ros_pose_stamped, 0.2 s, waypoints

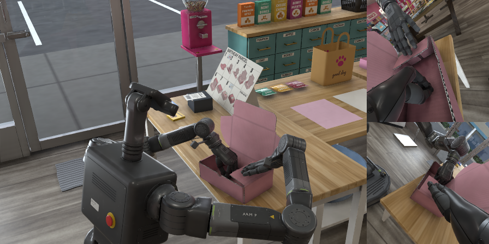R 517 -171 842, 0 -5 -100, 0 100 -5, 31, tips 56 103 74, 27 144 97, 4 155 99, -18 144 98, -40 123 85. L 522 34 777, 0 -1 -100, -25 97 -1, 0, tips 13 -46 122, 21 -48 125, 5 -49 125, -12 -51 122, -28 -53 109. Base. Camera -462 -968 1738, 55 70 -45, 77 -64 -5
right_pose: {position: {x: 0.5167, y: -0.1711, z: 0.8417}, orientation: {x: -0.002, y: -1.000, z: 0.026, w: 0.000}}
right_gripper: {position: 0.0309}
right_thumb: {thumb_x: 0.0558, thumb_y: 0.1035, thumb_z: 0.0744}
right_index: {index_x: 0.0268, index_y: 0.1437, index_z: 0.0967}
right_middle: {middle_x: 0.0043, middle_y: 0.1551, middle_z: 0.0995}
right_ring: {ring_x: -0.0178, ring_y: 0.1445, ring_z: 0.0979}
right_little: {little_x: -0.0400, little_y: 0.1226, little_z: 0.0850}
left_pose: {position: {x: 0.5215, y: 0.0342, z: 0.7765}, orientation: {x: -0.124, y: 0.992, z: -0.007, w: 0.001}}
left_gripper: {position: 0.0000}
left_thumb: {thumb_x: 0.0130, thumb_y: -0.0459, thumb_z: 0.1223}
left_index: {index_x: 0.0208, index_y: -0.0485, index_z: 0.1248}
left_middle: {middle_x: 0.0047, middle_y: -0.0491, middle_z: 0.1246}
left_ring: {ring_x: -0.0125, ring_y: -0.0513, ring_z: 0.1218}
left_little: {little_x: -0.0279, little_y: -0.0530, little_z: 0.1090}
base: {forward: 0.0000, left: 0.0000, turn_left: 0.000}

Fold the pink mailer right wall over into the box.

right_pose: {position: {x: 0.5169, y: -0.1739, z: 0.8437}, orientation: {x: -0.002, y: -1.000, z: -0.002, w: -0.002}}
right_gripper: {position: 0.0306}
right_index: {index_x: 0.0269, index_y: 0.1431, index_z: 0.0967}
right_middle: {middle_x: 0.0042, middle_y: 0.1524, middle_z: 0.1029}
right_ring: {ring_x: -0.0185, ring_y: 0.1447, ring_z: 0.0975}
left_pose: {position: {x: 0.5207, y: 0.0358, z: 0.7627}, orientation: {x: -0.122, y: 0.993, z: 0.001, w: -0.001}}
left_gripper: {position: 0.0009}
left_thumb: {thumb_x: 0.0192, thumb_y: -0.0730, thumb_z: 0.1072}
left_index: {index_x: 0.0190, index_y: -0.0319, index_z: 0.1168}
left_middle: {middle_x: 0.0050, middle_y: -0.0410, middle_z: 0.1200}
left_ring: {ring_x: -0.0125, ring_y: -0.0520, ring_z: 0.1218}
left_little: {little_x: -0.0279, little_y: -0.0532, little_z: 0.1090}
base: {forward: -0.0001, left: -0.0002, turn_left: 0.000}
